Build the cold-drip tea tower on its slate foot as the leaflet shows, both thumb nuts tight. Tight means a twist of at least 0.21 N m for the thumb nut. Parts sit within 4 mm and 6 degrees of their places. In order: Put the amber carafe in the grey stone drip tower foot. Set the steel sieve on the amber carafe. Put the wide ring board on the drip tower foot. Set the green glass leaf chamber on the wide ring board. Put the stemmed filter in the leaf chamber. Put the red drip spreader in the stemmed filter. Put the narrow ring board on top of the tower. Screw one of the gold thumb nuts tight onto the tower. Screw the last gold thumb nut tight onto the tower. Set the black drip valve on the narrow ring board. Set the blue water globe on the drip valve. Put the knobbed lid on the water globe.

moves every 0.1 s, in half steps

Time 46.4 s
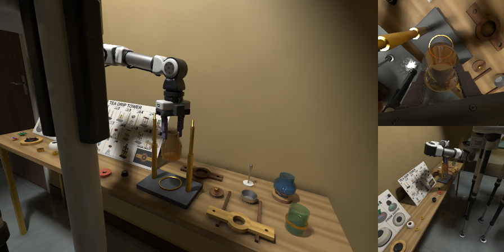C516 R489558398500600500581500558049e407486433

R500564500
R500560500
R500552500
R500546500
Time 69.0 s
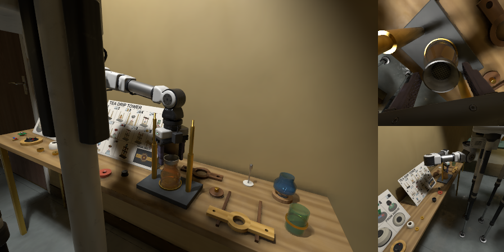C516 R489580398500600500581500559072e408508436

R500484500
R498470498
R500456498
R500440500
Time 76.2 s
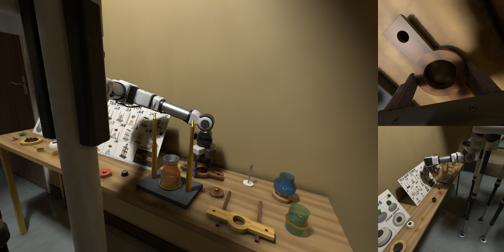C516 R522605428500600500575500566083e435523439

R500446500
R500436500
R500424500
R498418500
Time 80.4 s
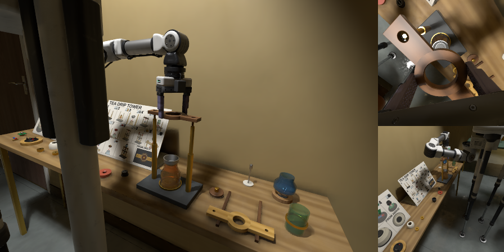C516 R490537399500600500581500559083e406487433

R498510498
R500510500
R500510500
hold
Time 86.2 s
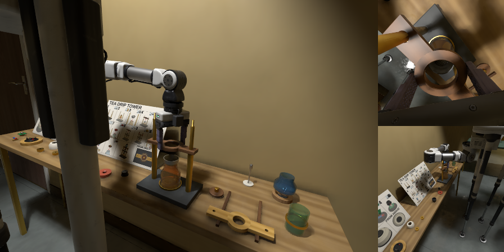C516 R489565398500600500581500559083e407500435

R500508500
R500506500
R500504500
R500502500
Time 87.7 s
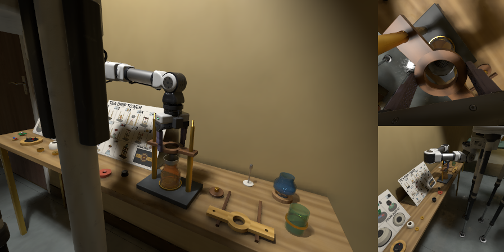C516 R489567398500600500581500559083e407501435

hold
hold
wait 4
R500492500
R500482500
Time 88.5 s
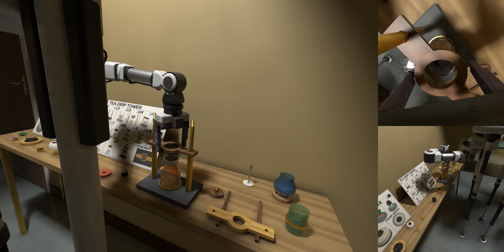C516 R489566398500600500581500559096e407500435

R500468500
R500456500
R500436500
R500422500
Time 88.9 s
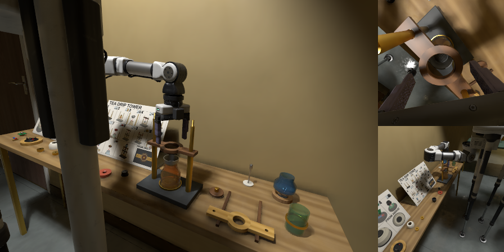C516 R489557398500600500581500559096e406496434

R500410500
R502406500
R510404496
R524412490500500500497
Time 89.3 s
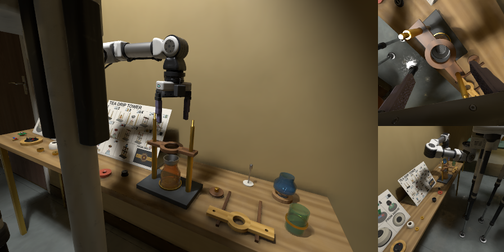C516 R490538398500600500581500559096e407487432

R552438477500502500507
R575470467500502500505
R591490460500502500500
R593498460500502500505
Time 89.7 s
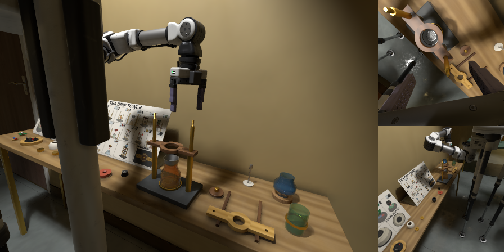C516 R504529392500600500581500558093e424478434

R591500460500504500500
R591502462500504498500e612502498
R593502462
R593502460500502498496
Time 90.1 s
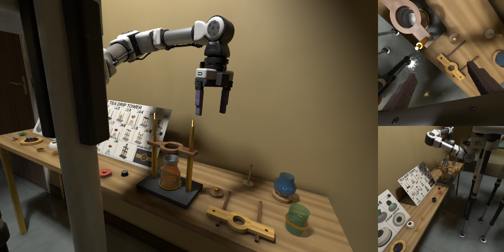C516 R523529384500600500583500556088e447476433

R593502458500504500500
R593502458500504498497
R591506460500504498500
R591508462500502498497
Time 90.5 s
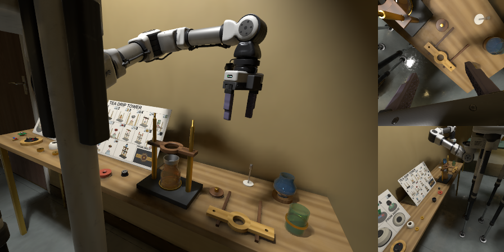C516 R542530376500600500584500554081e468475427

R591518462500504498500
R589528462
R583542464500504500500
R577550467
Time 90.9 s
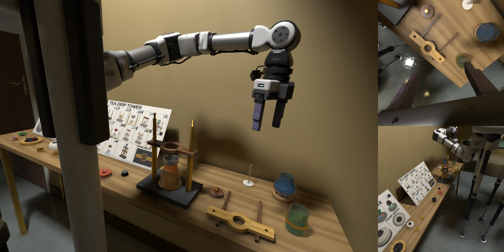C516 R560535368499600500585501552078e486479419

R569562471500502498500
R564572475500502498496
R558580477500504498500
R552582479
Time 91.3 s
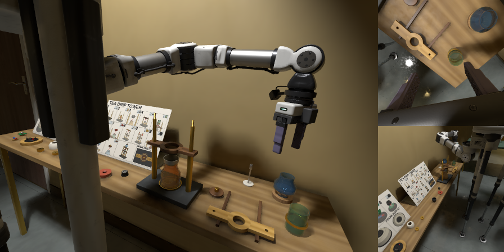C516 R574549363499600500586501551078e498487411

R548578481500504498505
R544572483
R538564485
R532554487500502498500
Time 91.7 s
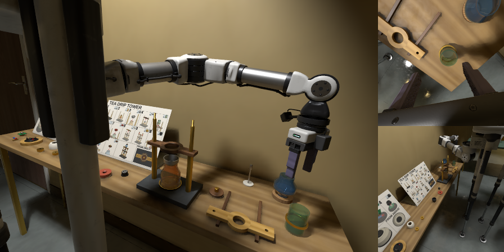C516 R583564359499600500587500549073e506496405

R526544492
R520534492500502500500
R514524496
R510516496
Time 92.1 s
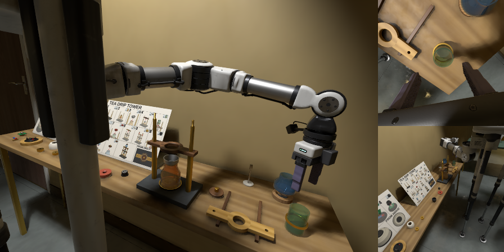C516 R587572357499600500588500548073e509501401

hold
hold
hold
R500504500
R502512500
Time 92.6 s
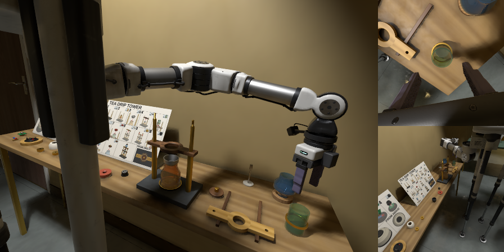C516 R588573357500600500588500548073e510501401

R502522500
R502530500500500500503
R500542500
R500550500
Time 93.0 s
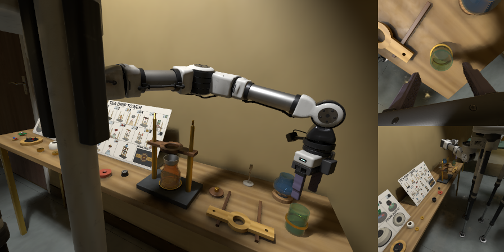C516 R588579357500600500588500548076e510505400

R502554502500500500495
R502554502500500500494
R500548502
R500542502500500498504
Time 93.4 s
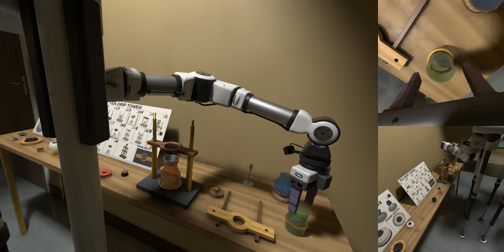C516 R588590357500600500588500548070e511510400

R500532502
R500526502500500500500
R500518500
R502512500
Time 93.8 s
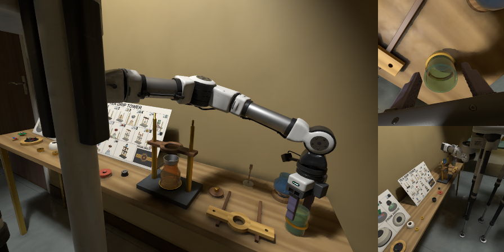C516 R588595358500600500588500548070e511513399

R502506500
hold
hold
hold
R500500500500500500468
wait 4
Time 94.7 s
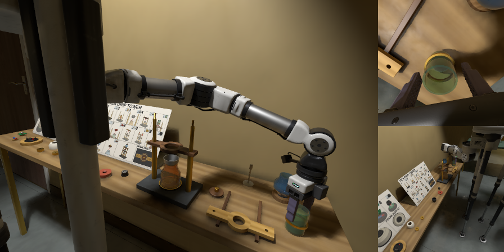C516 R589596358500600500588500548070e512514399

hold
hold
hold
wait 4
R500492500
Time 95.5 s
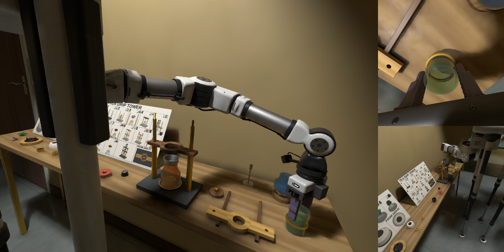C516 R589596358500600500588500548051e512514399

R500482500
R500468500
R498456500
R498438500
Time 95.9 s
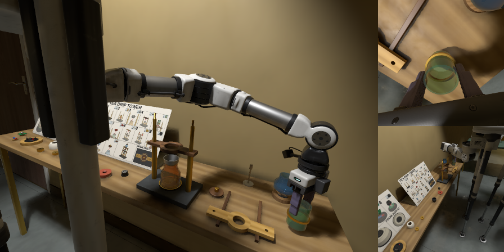C516 R589590358500600500588500548051e511511400

R498424502
R492412506
R484408508
R472408513
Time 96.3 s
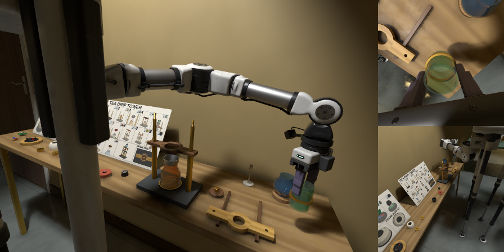C516 R587573359500600500588499548051e509501403

R464412517500498500500
R454418519
R448420521500496502500
R442424523
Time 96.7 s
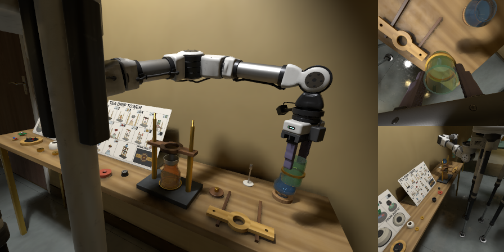C516 R578556362501600501587499549051e501491410

R440428525
R440430525500498500500
R440428527500496500500
R440428527
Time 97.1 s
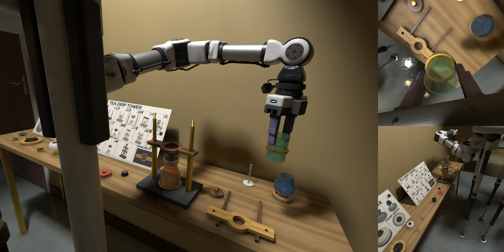C516 R566541367501600501586499551051e490482417

R440428527498496502500
R440430527
R436430527500496502500
R433436529e443492529
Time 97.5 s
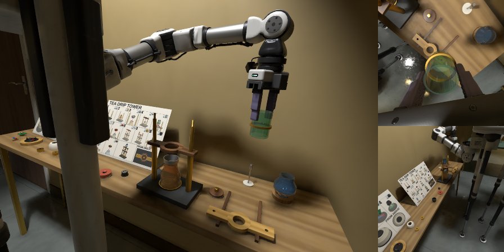C516 R553526373500600500585500553051e477474422

R427444531e443512535
R421458535500498502500
R417466536500496502500
R413478536500496500500
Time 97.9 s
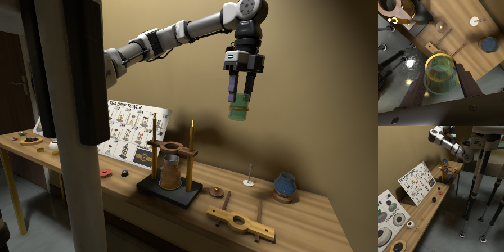C516 R537517379500600501584499554051e463475429

R411488536
R411496538498498502500
R411498538498496502500e400506518
R409500538
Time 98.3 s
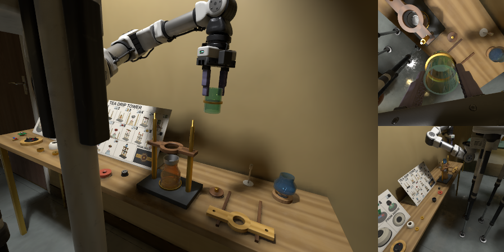C516 R518515387500600500583500556051e443476433

R409500538
R409500538500498502500
R411504536500496502500
R417520534e396522490
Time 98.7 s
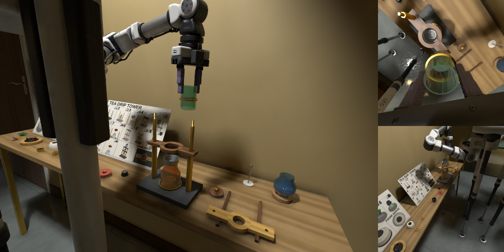C516 R500515394500600500582500558051e422481435

R429540531500498500500e396510480
R454564521e422504479
R480582508
R496588502
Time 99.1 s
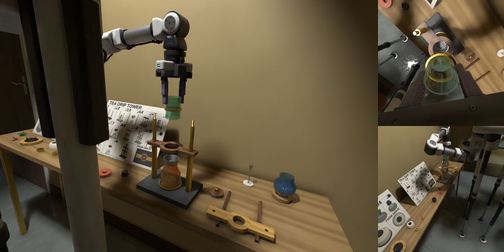C516 R489528398500600501581500558051e407484431

R500580500
R500568500
R502558500
R502546500
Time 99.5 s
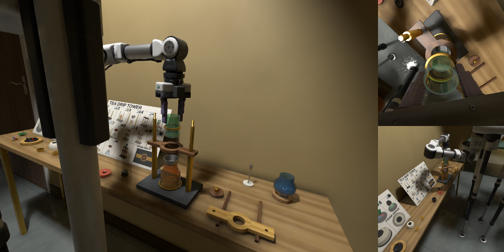C516 R489543399500600501581500558051e406490433

R500536500
R498526500
R500516500
R500508498
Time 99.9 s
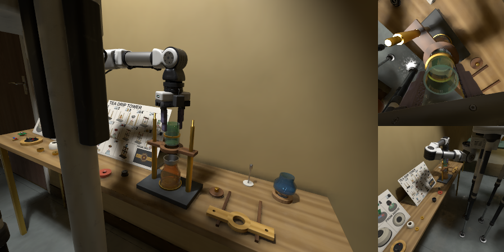C516 R489549399500600500581500558051e406493434

R500502500
hold
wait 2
R500502500
R500506500
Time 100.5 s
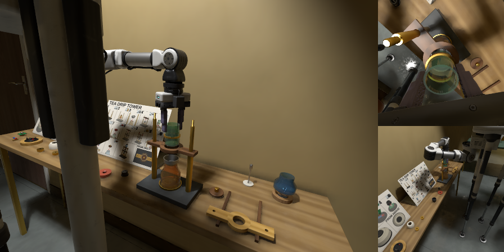C516 R489549399500600501581500558051e406493434

R500508500
R500506500
R500504500
R500504500
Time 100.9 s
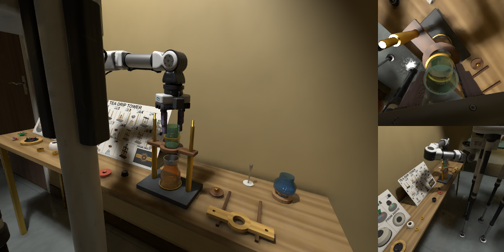C516 R489550399500600501581500558051e406494434

R500504500
R500506500
hold
R500504500
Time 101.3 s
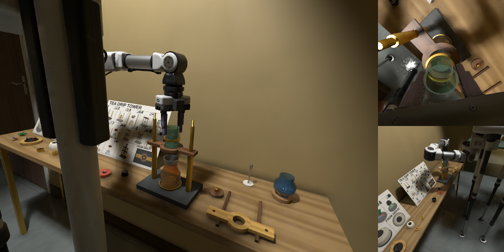C516 R489552399500600500581500558051e406494434

R500504500
R500508500
R500508500
R500508500
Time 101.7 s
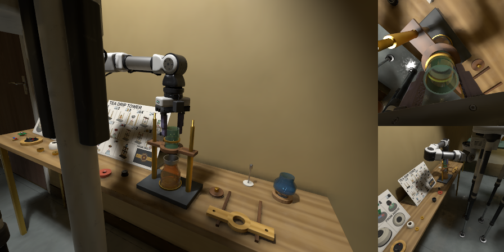C516 R489553399500600500581500558051e406495434

R500508500
R500510500
R500510500
R500508500
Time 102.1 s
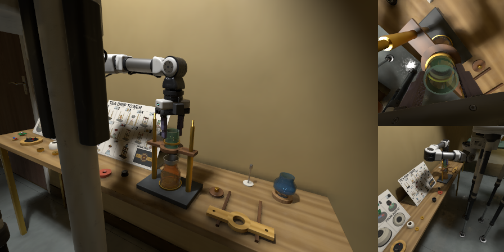C516 R489555399500600501581500558051e406496434

R500508500
R500510500
R500508500
R500506500
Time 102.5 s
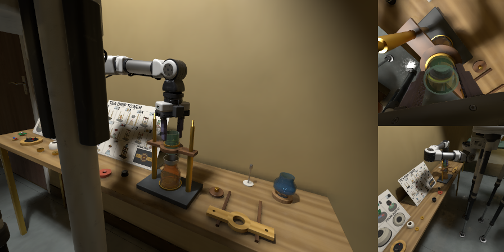C516 R489557399500600500581500558051e406497434

R500504500
R500504500
hold
R500502500
